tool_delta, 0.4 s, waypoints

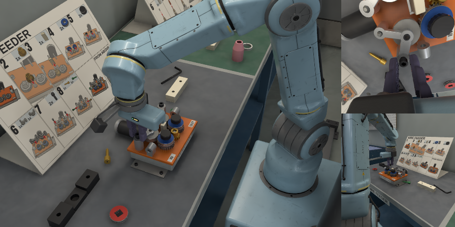R -100 611 631, 0 100 0, 85 0 -53, 18. Camera 698, -2 66 75, 100 3 0

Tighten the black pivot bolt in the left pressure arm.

R493503500500500402500
